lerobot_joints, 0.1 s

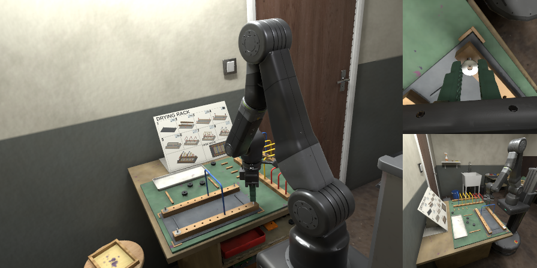R joints -9 31 118 1 30 -46, 384 -13 72, -1 0 -100, -82 58 1, 20. Torso joints 459. Base. Camera -362 469 690, 86 -35 -37, -41 -91 -10
{"j1.pos": -9.1, "j2.pos": 31.4, "j3.pos": 118.4, "j4.pos": 0.6, "j5.pos": 30.3, "j6.pos": -46.1, "grip.pos": 18, "t1.pos": 458.7, "forward.pos": 0.0, "left.pos": 0.0, "turn_left.pos": 0.0}

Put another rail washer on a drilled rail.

{"j1.pos": -9.1, "j2.pos": 32.0, "j3.pos": 118.5, "j4.pos": 0.6, "j5.pos": 29.8, "j6.pos": -46.0, "grip.pos": 9, "t1.pos": 458.7, "forward.pos": 0.1, "left.pos": 0.0, "turn_left.pos": 0.0}
